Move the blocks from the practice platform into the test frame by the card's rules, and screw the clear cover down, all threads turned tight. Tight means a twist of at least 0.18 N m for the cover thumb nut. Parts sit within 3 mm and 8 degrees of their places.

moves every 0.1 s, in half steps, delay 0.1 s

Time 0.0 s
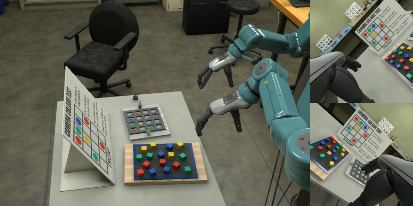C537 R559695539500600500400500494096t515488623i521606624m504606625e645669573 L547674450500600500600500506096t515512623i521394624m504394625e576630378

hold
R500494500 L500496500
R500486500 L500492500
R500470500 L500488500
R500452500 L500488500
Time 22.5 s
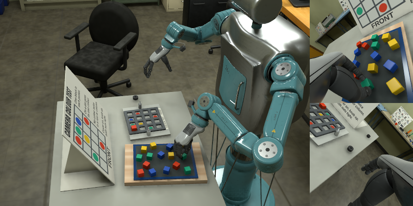C537 R506738629510599503405511471096t515488623i521606624m504606625e565717688 L527742495500600500573500568008t515470624i516440625m506456570e589703453

L466456536500506500500e445488522
L443468559500516500500t502486496m500500497
L428486575500524500500
L421498585500526500500m500500497
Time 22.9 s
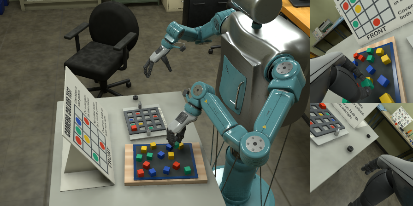C537 R506738629510599503405511471096t515488623i521606624m504606625e565716688 L517736506500600500580500560008t515470624i516440625m506455566e575702460

L420500587500526500500
L420500587500528500500m500500497e434492562
L419500585500528502500e438486564
L419498585500528502500e445486566
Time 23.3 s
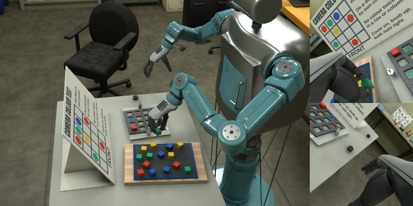C537 R506738629510599503405511471096t515488623i521606624m504606625e564717688 L499736524501600500590499543008t515470624i516440625m506455563e561701474

L419500585500528502500e449486570
L421502583500526502500e455486571
L426506578500522502500e463488569
L440516561502516502500e474494561
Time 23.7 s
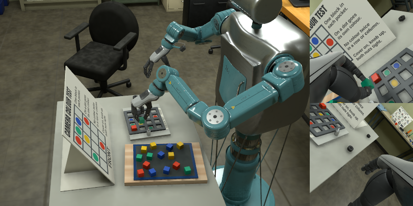C537 R506738629510599503405511471096t515488623i521606624m504606625e564717688 L483736542501600499597499526008t515470624i516440625m506455563e550698490

L457528544e486502547
L477530522
L493526507501502504500
L500516500
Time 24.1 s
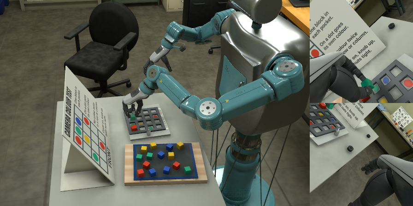C537 R506738629510599503405511471096t515488623i521606624m504606625e565717688 L477742548500600500598500522008t515470624i516440625m506455563e548699497

hold
hold
hold
L498508498500498500500
L498516498500496500500
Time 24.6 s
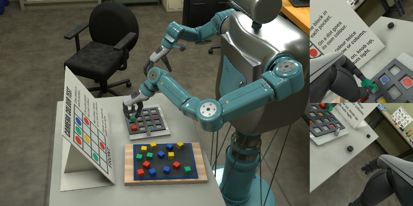C537 R506738629510599503405511471096t515488623i521606624m504606625e565717688 L477743548500600500598500522008t515470624i516440625m506455563e549699497

L498522500
L498522502
L500520500
L500514500
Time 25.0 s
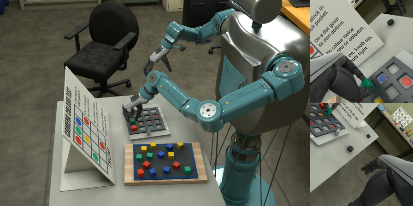C537 R506738629510599503405511471096t515488623i521606624m504606625e565717688 L477747548500600500597500523008t515470624i516440625m506455563e549701498

L500508498
L500502500
hold
hold
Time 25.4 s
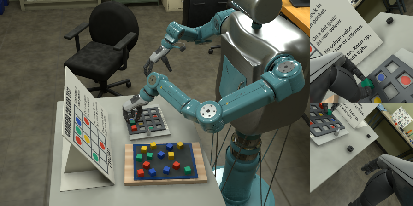C537 R506738629510599503405511471096t515488623i521606624m504606625e565717688 L477748548500600500597500523009t515471624i516439626m506455563e550702498

Lt501493498i501507498
Lt500501500i500501500
Li500499500
Lt500501500i500498500
Lt500501500i500498500
Lt500503500i500498500
Li500498500
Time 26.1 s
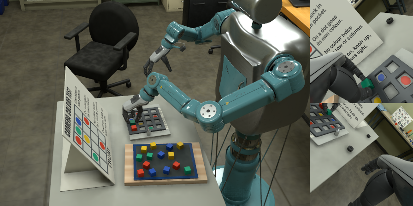C537 R506738629510599503405511471096t515488623i521606624m504606625e565717688 L477748548500600500597500523012t515473624i516436626m506455563e550702498

Lt500501500i499497500m500501503
Lt500499500m500501507
Li500498500m500500505
Lm500500503
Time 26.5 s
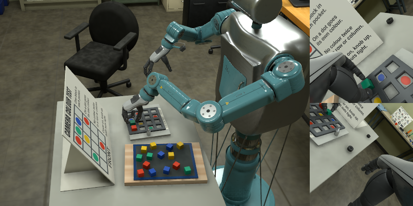C537 R506738629510599503405511471096t515488623i521606624m504606625e565717688 L477748548500600500597500523014t515474624i515433626m506457568e550702498

Lm500500502
Lm500500502
Lm500500502
L500498500m500500502
L500494500m500500502
L500488500m500500502
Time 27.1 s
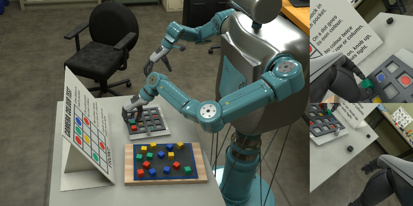C537 R506738629510599503405511471096t515488623i521606624m504606625e565717688 L477748548500600500597500523014t515473624i516433626m506457571e550702498

L500478500m500500502
L505462495500498500500m500500502
L516446485500494500500
L533448470500486500500
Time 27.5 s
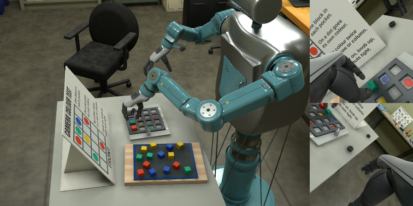C537 R506738629510599503405511471096t515488623i521606624m504606625e565717688 L478740546499600500597501525014t515473624i516433626m506457574e549699496

L554468450500474498500e514496455
L568488437500464498500e522506450
L574498432500460498500
L574500432500460498500
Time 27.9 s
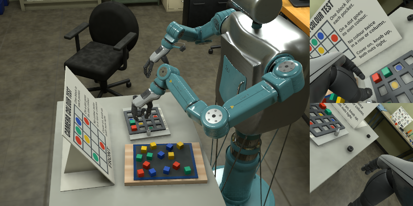C537 R506738629510599503405511471096t515488623i521606624m504606625e565717688 L491736534499600500589501546014t515473624i516433626m506457574e554700485

L574502432500460498500
L572502433500460498500e531504454
L572502433500460498500e523476445
L566500438498464498500e516450440
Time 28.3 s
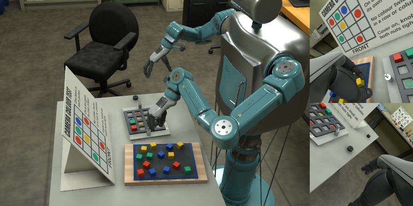C537 R506738629510599503405511471096t515488623i521606624m504606625e565717688 L507736520499600501572500570014t515473624i516433626m506457574e560701475

L557502445500470498500e513444447
L543500458500480498500e515456459
L530500473500490498500e512472474
L518500485e508484486
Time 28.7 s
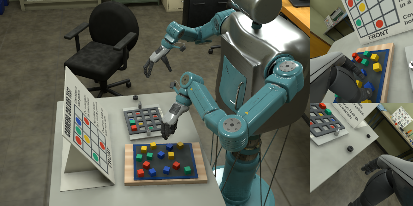C537 R506738629510599503405511471096t515488623i521606624m504606625e565717688 L516735511499600500561500580014t515473624i516433626m506457574e563692466

hold
hold
hold
L494514491500498498500t500502500i500498499e501492496
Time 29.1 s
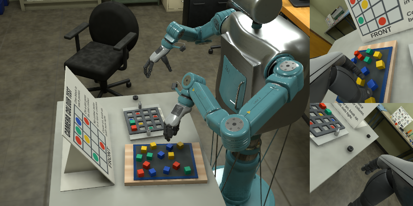C537 R506738629510599503405511471096t515488623i521606624m504606625e565717688 L517736510500600500560500580014t515473624i516433626m506457574e564691465

L491526483e503484491
L491534485t500502500i499498500e502482489
L494534491e499486494
L497528496e500496498
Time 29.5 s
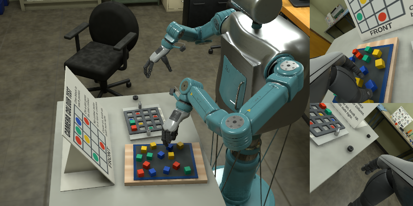C537 R506738629510599503405511471096t515488623i521606624m504606625e565717688 L516742508501600500560500580017t515475624i515430625m506457574e564688464

L500522498e502504500
hold
hold
L500500500
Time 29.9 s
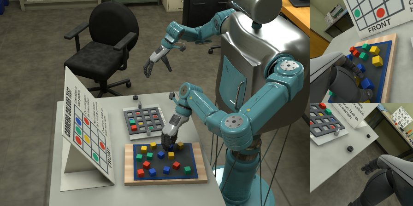C537 R506738629510599503405511471096t515488623i521606624m504606625e565717688 L516745508500600500560500580017t515476624i515430625m506457574e564689464

hold
Lt500497500i500503500
Lt500495500i500505500
Li500506500
Lt500496500i500506500
Lt500496500i501506500
hold
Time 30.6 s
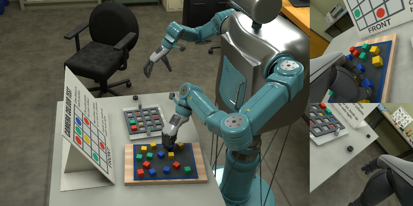C537 R506738629510599503405511471096t515488623i521606624m504606625e565717688 L516745507500600500560500580009t515471624i515436626m506457574e564689464

Li501505498
Lt501491497i501510496m500500497
L500498500t501486495i502514495
L500490500m500500497
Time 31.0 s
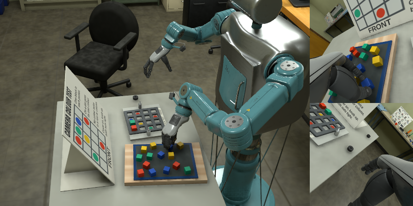C537 R506738629510599503405511471096t515488623i521606624m504606625e565717688 L516745508500600500560500580007t515470624i516439625m506457572e564689464

L498478502t501486496m500500497
L488462514500502500500m500500497e481464507
L475454531500508500500m500500497e465442522
L456466552500518500500e458442536
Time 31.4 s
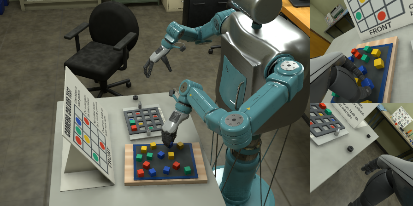C537 R506738628510599503405511471096t515488623i521606624m504606625e564717688 L514739509500600500561500580007t515469624i516439625m506457569e560682465

L441484571500530500500m500500497e456466548
L434496578500536500500e459486554
L433500581500538500500t502486496m500500497e463496555
L433498581500538502500
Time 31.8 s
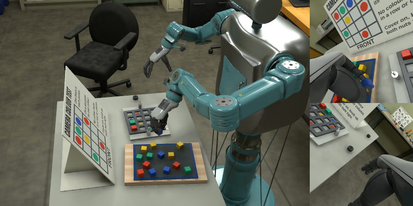C537 R506738629510599503405511471096t515488623i521606624m504606625e564717688 L502736524501600499576500565007t515469624i516439625m507456566e551677477

L435498580502538502500
L435500580502540502500m500499498
L435502580500538502500
L436502578500536502500
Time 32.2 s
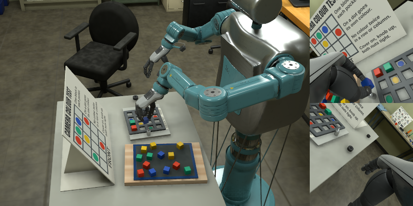C537 R506738629510599503405511471096t515488623i521606624m504606625e564717688 L488736541501600500591499541007t515469624i516439625m507456563e545678490

L440506573502532502500
L453518557502522502500
L468530538500510502500
L483532519500504502500e501532526
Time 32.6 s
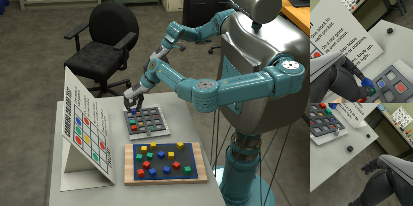C537 R506738629510599503405511471096t515488623i521606624m504606625e564717688 L477738555501600500597499523007t515469624i516439625m507455562e542681502

L495524507e504532510
L500514500
hold
hold
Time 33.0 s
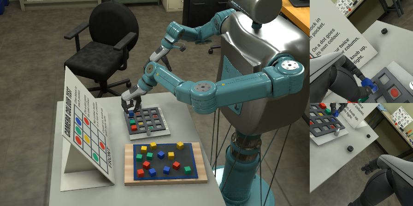C537 R506738629510599503405511471096t515488623i521606624m504606625e565717688 L475742556500600500598500522007t515469624i516439625m507455562e543685503

L500500500
hold
L500508500
L500516500500498500500e503520504
L500520500e505526505
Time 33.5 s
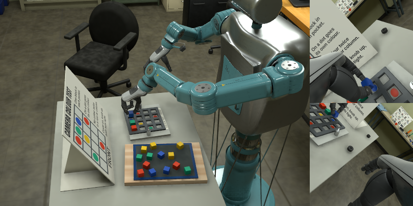C537 R506738629510599503405511471096t515488623i521606624m504606625e565717688 L475744556500600500597500523007t515469624i516439625m507455562e543686503

L500520500e505524505
L500518500
L500516500
hold
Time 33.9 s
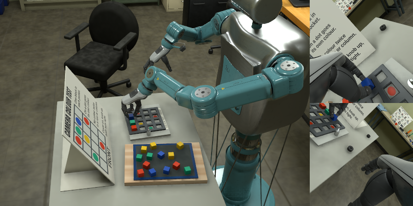C537 R506738629510599503405511471096t515488623i521606624m504606625e565717688 L475748556500600500597500523007t515469624i516439625m507455562e544690504

hold
hold
Lt501493498i501507498
Lt500499500i500501500
Lt500501500i500499500
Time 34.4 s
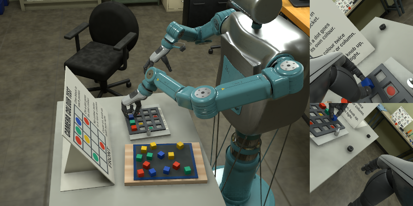C537 R506738629510599503405511471096t515488623i521606624m504606625e565717688 L475748556500600500597500523008t515470624i516438625m507455562e544690504

Lt500502500i500499500
Lt500502500i500498500
Lt500502500i500497500
Lt500502500
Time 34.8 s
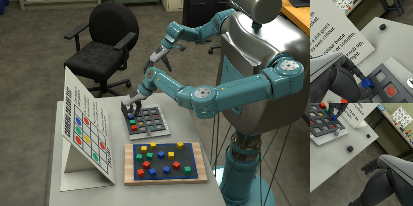C537 R506738629510599503405511471096t515488623i521606624m504606625e565717688 L475748556500600500597500523012t515472624i516435625m507455562e544690504

Li500497500m500501505
Lm500502507
Lm500502507
Lm500500502
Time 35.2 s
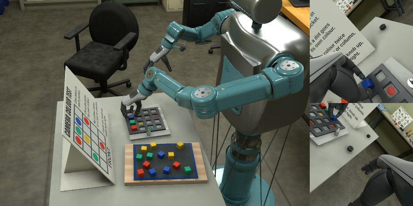C537 R506738629510599503405511471096t515488623i521606624m504606625e565717688 L475748556500600500597500523014t515474624i516432625m507458569e544690504

Lm500500502
Lm500500502
hold
L500498500m500500502
L500494500m500500502
L500488500m500499502
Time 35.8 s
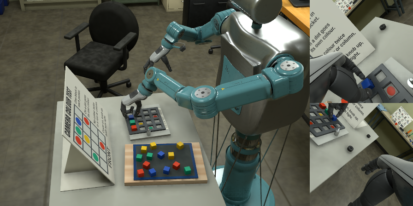C537 R506738629510599503405511471096t515488623i521606624m504606625e565717688 L475748556500600500597500523014t515474624i516432626m507458572e544690504

L500480500
L501466494
L505448485500502500500m499499501
L514448463500508500500
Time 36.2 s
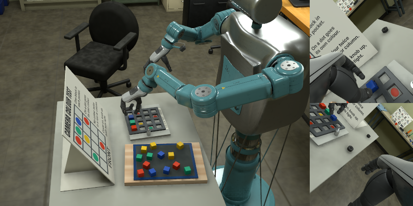C537 R506738629510599503405511471096t515488623i521606624m504606625e565717688 L476741555500600500597500522014t515474624i516432625m506457574e544687501

L524466429500514500500
L532484405500520498500e536488390
L537494396500522498500e548488388
L537498396500522498500e556490393
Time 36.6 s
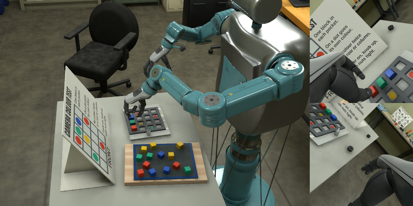C537 R506738628510599503405511471096t515488623i521606624m504606625e565717688 L482735537500600500600500510015t515474624i516432626m506456574e550684480

L537502396500522500500e564494402
L535502398500522500500e568492411
L534500403502520498500
L528500416502518498500
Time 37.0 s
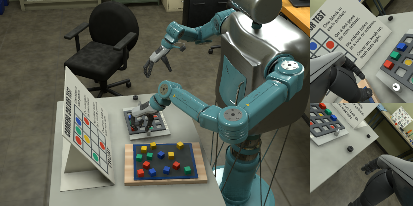C537 R506738628510599503405511471096t515488623i521606624m504606625e565717688 L489736516500600500600500494015t515474624i516432626m506456574e565682461

L523500431500514500500
L518500450500508500500
L513500467
L507500483
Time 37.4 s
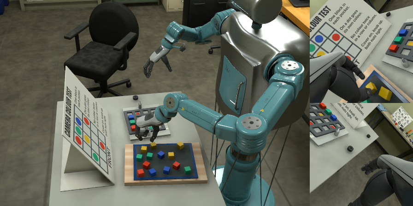C537 R506738629510599503405511471096t515488623i521606624m504606625e565717688 L493736504500600500599500487015t515474624i516432626m506456574e573682454

hold
L500500498
hold
hold
L490512502t500502500i499499500
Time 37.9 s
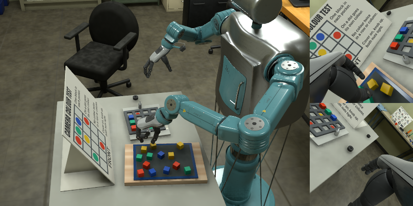C537 R506738629510599503405511471096t515488623i521606624m504606625e565717688 L494736503500600500599500487015t515474624i516432626m506456574e574682453

L480526503
L482534503
L490534502i500499500
L498530500
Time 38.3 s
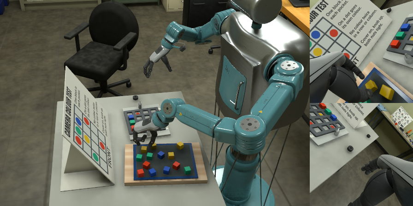C537 R506738629510599503405511471096t515488623i521606624m504606625e564717688 L491742504500600500599500487017t515476624i515431626m506456574e572685456

L500524500
L500514500
hold
hold
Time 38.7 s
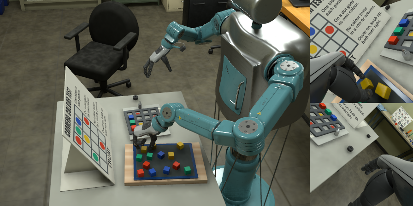C537 R506738629510599503405511471096t515488623i521606624m504606625e565717688 L490745504500600500599500487017t515476624i515431626m506456574e572687456

Lt500498500i500503500
Lt500496500i500506500
hold
Lt500496501i500506500
Li500506500
Lt500496500i500506500
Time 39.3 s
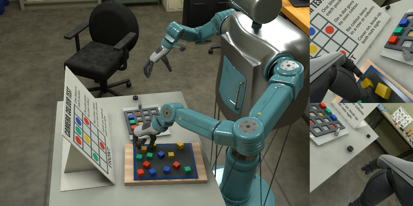C537 R506738629510599503405511471096t515488623i521606624m504606625e565717688 L490745504500600500599500487010t515471625i515437626m506456574e572687456

Lt500496499i500504499
Lt501491497i502509497m500500498
Lt501485495i502514494m501500497
Li502514495
